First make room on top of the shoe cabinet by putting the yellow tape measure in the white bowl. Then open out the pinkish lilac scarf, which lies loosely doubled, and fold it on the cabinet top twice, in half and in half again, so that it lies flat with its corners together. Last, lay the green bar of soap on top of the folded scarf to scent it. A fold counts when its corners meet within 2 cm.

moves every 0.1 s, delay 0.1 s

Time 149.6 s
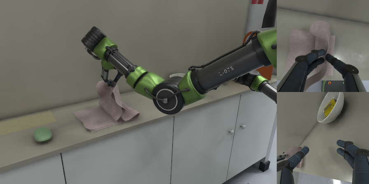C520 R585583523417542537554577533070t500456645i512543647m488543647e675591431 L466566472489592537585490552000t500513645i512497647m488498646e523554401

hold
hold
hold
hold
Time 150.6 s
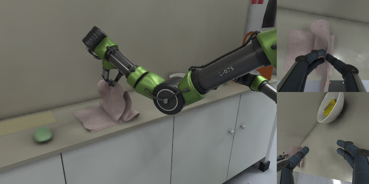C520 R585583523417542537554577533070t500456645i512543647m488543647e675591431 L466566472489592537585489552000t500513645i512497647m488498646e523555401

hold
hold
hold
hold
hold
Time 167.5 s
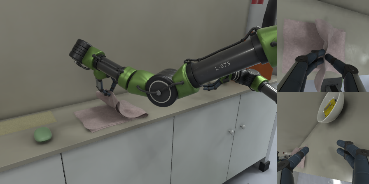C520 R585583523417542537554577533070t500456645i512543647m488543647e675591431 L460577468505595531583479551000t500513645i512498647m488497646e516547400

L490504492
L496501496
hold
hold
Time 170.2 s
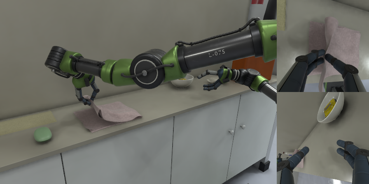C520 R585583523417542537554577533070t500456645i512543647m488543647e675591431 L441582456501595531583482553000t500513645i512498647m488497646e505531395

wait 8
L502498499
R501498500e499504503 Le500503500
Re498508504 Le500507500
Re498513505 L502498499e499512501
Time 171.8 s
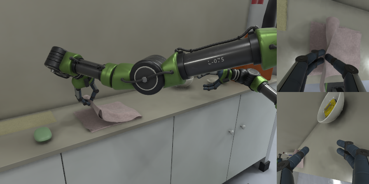C520 R585583523417542537554577533070t500456645i512543647m488543647e675596432 L441582456501595531583482553000t500513645i512498647m488497646e505537395

Re496522508 Le498516502
R502499499e496520508 Le498514502
Re497517507 Le498511501
R502500500 L502499500
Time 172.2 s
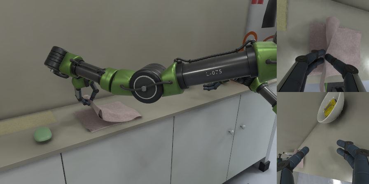C520 R585583523417542537554577533070t500456645i512543647m488543647e674604434 L441581456500595531583483553000t500513645i512498647m488497646e505543395

Re498508505 Le499504501
R501500500
hold
hold
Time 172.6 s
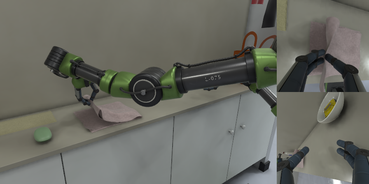C520 R585583523417542537554577533070t500456645i512543647m488543647e673607436 L441582456501595531583482553000t500513645i512498647m488497646e504545396

hold
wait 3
L501501498501500500500
L500504497502499500500
L498508496504498499500
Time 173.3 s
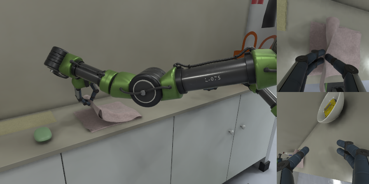C520 R585583523417542537554577533070t500456645i512543647m488543647e673608436 L441582456501595531583482553000t500513645i512498647m488497646e504545396

L496512495506498498500
L495515494507498498500
L495516494507498498500
L496516495506498499500
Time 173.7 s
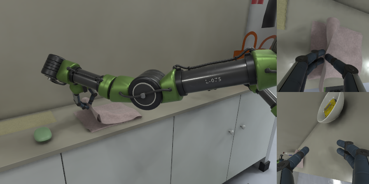C520 R585583523417542537554577533070t500456645i512543647m488543647e673608436 L439586455502593537582477553000t500513645i512498647m488497646e504547393

L497515495505499499500
L497512497504499500500
L498508497
L500503498502500500500
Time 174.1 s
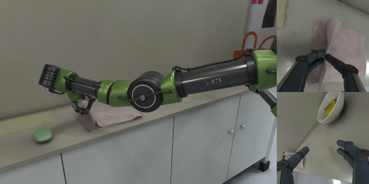C520 R585583523417542537554577533070t500456645i512543647m488543647e673608436 L437591453502591542581473553000t500513645i512498647m488497646e503547391

L501501499501500500500
hold
hold
hold
L502500499499499500500
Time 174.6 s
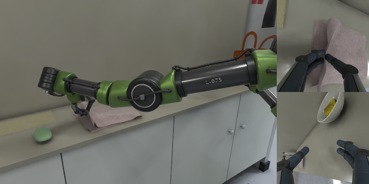C520 R585583523417542537554577533070t500456645i512543647m488543647e673608436 L437592453503590543580472553000t500513645i512498647m488497646e503547391

L501501499499498500500
L501504499498497500500
L500506499497496501500
L500506498497496501500
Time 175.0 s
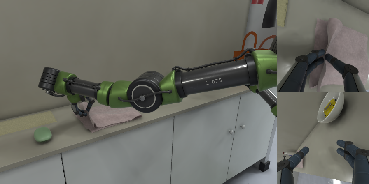C520 R585583523417542537554577533070t500456645i512543647m488543647e673608436 L436593453502591542579473555000t500513645i512498647m488497646e503547391

L500505498497496501500
hold
hold
L502499500
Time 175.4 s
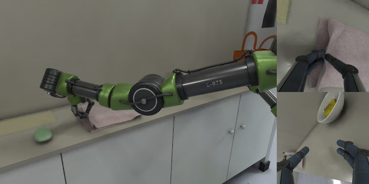C520 R585583523417542537554577533070t500456645i512543647m488543647e673608436 L436595453499592539577475559000t500513645i512498647m488497646e504550391

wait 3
Lt500494498i500504498m500502499
L501499499499500501500t500502499i500493499m500491500
L500499498499500502500t500512500i500480500m500480501
L499499498498500503500t500515500i500477499m500477500
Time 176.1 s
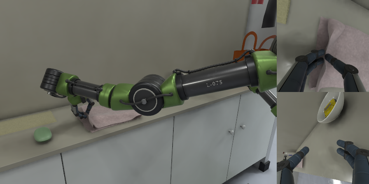C520 R585583523417542537554577533070t500456645i512543647m488543647e673608436 L436595453499592539577476559000t500513645i512496647m488496646e504550391

L499499497498500504500m500482501
L499499498498501504500i500489500m500490500
L499499498498501504500
L498499498498501504500
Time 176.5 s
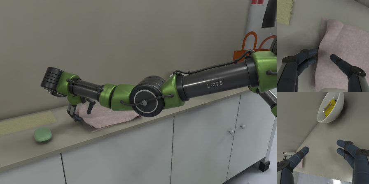C520 R585583523417542537554577533070t500456645i512543647m488543647e673608436 L435595452496593537578480559035t500527645i512475646m488475647e505551391

L498500497497500504500
L498500497497500504500
L499499497497500504500
L499499498498500504500
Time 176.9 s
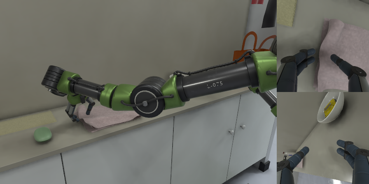C520 R585583523417542537554577533070t500456645i512543647m488543647e673608436 L434596451492594534579485559038t500528645i512473647m488473647e505552391

L499499498498500504500
L498500497498500504500
L497499497497501505500
L496498497497501506500
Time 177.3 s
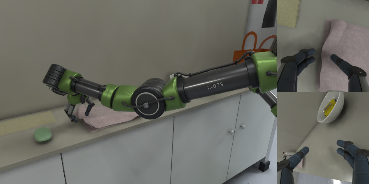C520 R585583523417542537554577533070t500456645i512543647m488543647e673608436 L432596451488594532580490560038t500528645i512473647m488473647e506553391

L495496497496500507500
L494493496496500508500
L495487497498500507500
L498479499
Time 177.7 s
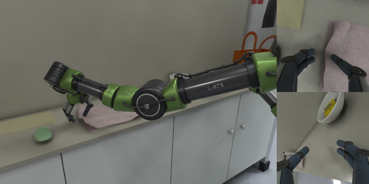C520 R585583523417542537554577533070t500456645i512543647m488543647e673608436 L430596450481594528580498559038t500528645i512473647m488473647e507554392

L501473501501501503500
L502469502502501501500
L503472502503501500500
L502478501
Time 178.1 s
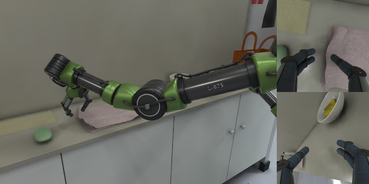C520 R585583523417542537554577533070t500456645i512543647m488543647e673608436 L429588450478593529581501559038t500528645i512473647m488473647e507554392

L502486500
hold
hold
hold
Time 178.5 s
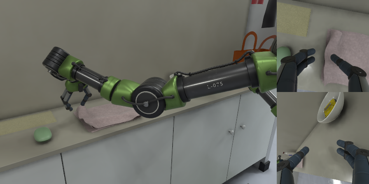C520 R585583523417542537554577533070t500456645i512543647m488543647e673608436 L430583450478593531581500558038t500528645i512473647m488473647e506552392

L503498508497500504500
L504498517494499508500
L506499529490498513500
L506499536488497517500
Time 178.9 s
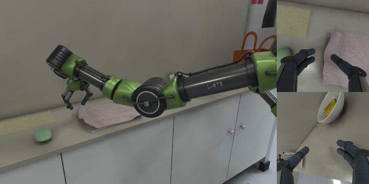C520 R585583523417542537554577533070t500456645i512543647m488543647e673608436 L430583453474593527581506559038t500528645i512473647m488473647e507553394

L507498541486496519500
L506499541486496519500
L505503540487496517500
L502508536490497513500
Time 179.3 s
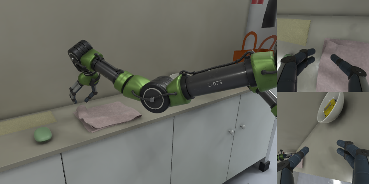C520 R585583523417542537554577533070t500456645i512543647m488543647e673608436 L431583466454588512575531559038t500528645i512473647m488473647e513555404

L497514526494498509500
L493517515
L489518504499500502500
L488516497
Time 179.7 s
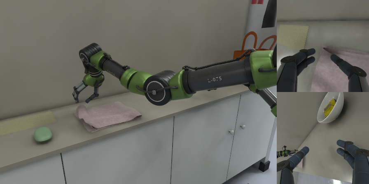C520 R585584523417542537554577533070t500456645i512543647m488543647e673608436 L429588474446584504570542558038t500528645i512473647m488473647e516552411

L487514493
L488512492
L489511491
L489509492
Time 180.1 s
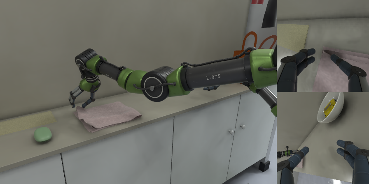C520 R585583523417542537554577533070t500456645i512543647m488543647e673608436 L425593472446584504570542558038t500528645i512473647m488473647e514548411

L490507492
L491506493
L493505494
L495504495
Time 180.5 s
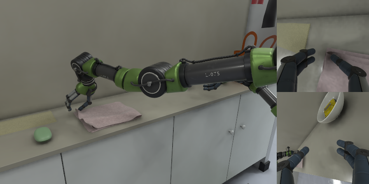C520 R585583523417542537554577533070t500456645i512543647m488543647e673608436 L421596470446584504570542558038t500528645i512473647m488473647e512544410

L499499496
L501491497
L503480498
L504470498
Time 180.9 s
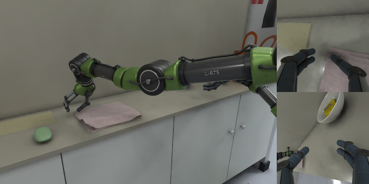C520 R585584523417542537554577533070t500456645i512543647m488543647e673608436 L420595469446584504570542558038t500528645i512473647m488473647e511542410

L504468498
L504471498
L504481498
L503489498
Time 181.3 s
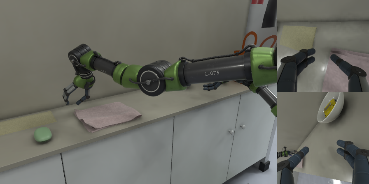C520 R585583523417542537554577533070t500456645i512543647m488543647e673608436 L421586469446584504570542558038t500528645i512473647m488473647e511543409

hold
hold
hold
L507500488
L513502475500501499500
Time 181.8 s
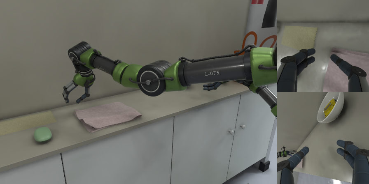C520 R585583523417542537554577533070t500456645i512543647m488543647e673608436 L421585469446584504570542558038t500528645i512473647m488473647e511543409

L521505459501501497500
L525506450501501496500
L527508446501501496500
L525511449500501496500
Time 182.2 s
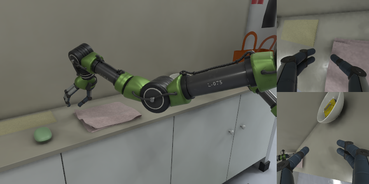C520 R585583523417542537554577533070t500456645i512543647m488543647e673608436 L426586458448585506571540557038t500528645i512473647m488473647e514557403

L519517462
L512522476
L506523489
L502520496
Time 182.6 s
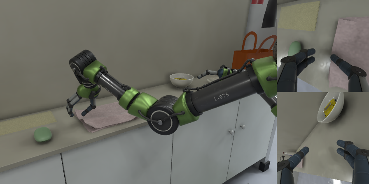C520 R585583523417542537554577533070t500456645i512543647m488543647e673608436 L432591445451587506573538557038t500528645i512473647m488473647e518570395

L501514500
L500507501
L502496500
L504486496
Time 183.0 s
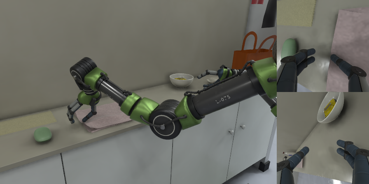C520 R585583523417542537554577533070t500456645i512543647m488543647e673608436 L432597444451587506573538557038t500528645i512473647m488473647e519572394

L509478489
L513477482
L513484483
hold
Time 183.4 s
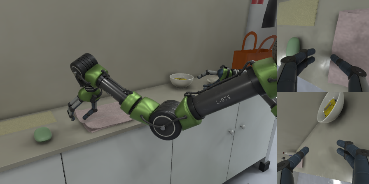C520 R585583523417542537554577533070t500456645i512543647m488543647e673608436 L434592441451587506573538557038t500528645i512473647m488473647e519573393

L504496496
hold
hold
hold
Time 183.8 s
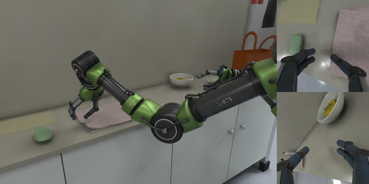C520 R585583523417542537554577533070t500456645i512543647m488543647e673608436 L436590439451587506573538557038t500528645i512473647m488473647e520574392

L501499500504500502500
L500500500509501504500
L499501501515501506500
L498502500518501508500
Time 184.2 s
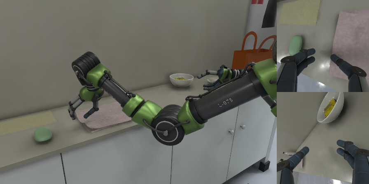C520 R585583523417542537554577533070t500456645i512543647m488543647e673608436 L436590439449585511573536558038t500528645i512473647m488473647e521575391

L499505500518501508500
L499508499515501506500
L500513498509501504500
L501516497
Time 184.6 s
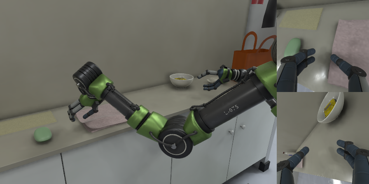C520 R585583523417542537554577533070t500456645i512543647m488543647e673608436 L435592440443578527571530564038t500528645i512473647m488473647e525582385

L504515493
L507511489
L509505486
L511502484
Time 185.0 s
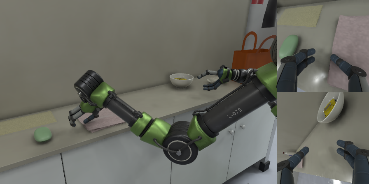C520 R585584523417542537554577533070t500456645i512543647m488543647e673608436 L436597437442576529571529564038t500528645i512473647m488473647e528586383

L512500483
L512500483
L512499482
L511499483
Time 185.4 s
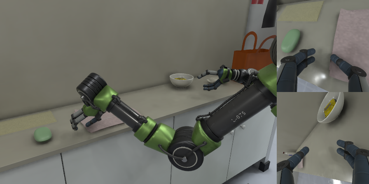C520 R585583523417542537554577533070t500456645i512543647m488543647e673608436 L439597432442576529571529564038t500528645i512473647m488473647e531589380

L510500485
L508501487
L507501490
L506501492
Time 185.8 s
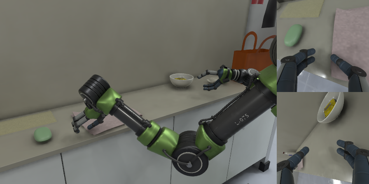C520 R585583523417542537554577533070t500456645i512543647m488543647e673608436 L442598427442576529571529564038t500528645i512473647m488473647e533591377

hold
hold
L501496500
L500491502
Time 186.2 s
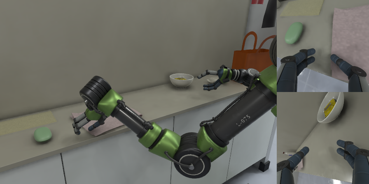C520 R585583523417542537554577533070t500456645i512543647m488543647e673608436 L443598426442576529571529564038t500528645i512473647m488473647e534592376

L500481504
L499472506
L499470507
L499473506
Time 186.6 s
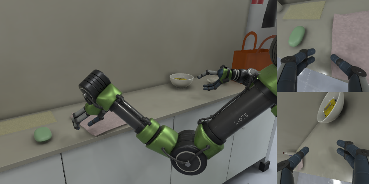C520 R585583523417542537554577533070t500456645i512543647m488543647e673608436 L442592427442576529571529564038t500528645i512473647m488473647e532591377

L500482504
hold
hold
hold
